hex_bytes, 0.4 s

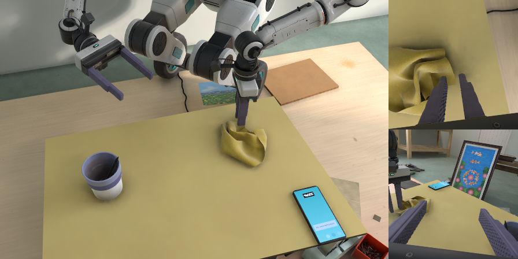R -164 631 731, 74 24 -62, -64 -1 -77, 100. L 142 802 767, 0 100 -5, -10 5 99, 23. Camera 825, 0 74 67, 100 0 0

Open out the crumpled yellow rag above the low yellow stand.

80080080080080080038E7FE80A87B7FA7F97E3D24
